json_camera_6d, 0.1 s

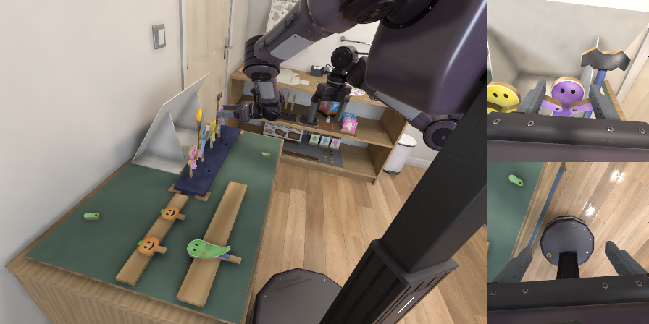R 297 -162 895, -11 82 57, 94 -10 33, 110. L -87 -215 1026, -97 -5 24, 23 -54 81, 65. Base. Camera 1383, 11 -81 -57
{"right": {"position": [0.297, -0.162, 0.895], "rotation": [-0.326, -0.569, 0.755, 0.939, -0.103, 0.328], "gripper": 0.110}, "left": {"position": [-0.087, -0.215, 1.026], "rotation": [-0.093, -0.840, -0.535, 0.231, -0.541, 0.809], "gripper": 0.065}, "base": [0.000, 0.000, 0.000]}

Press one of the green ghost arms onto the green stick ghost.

{"right": {"position": [0.297, -0.162, 0.895], "rotation": [-0.326, -0.570, 0.754, 0.939, -0.102, 0.328], "gripper": 0.110}, "left": {"position": [-0.073, -0.214, 1.022], "rotation": [-0.093, -0.839, -0.537, 0.230, -0.542, 0.808], "gripper": 0.065}, "base": [0.000, 0.000, 0.000]}
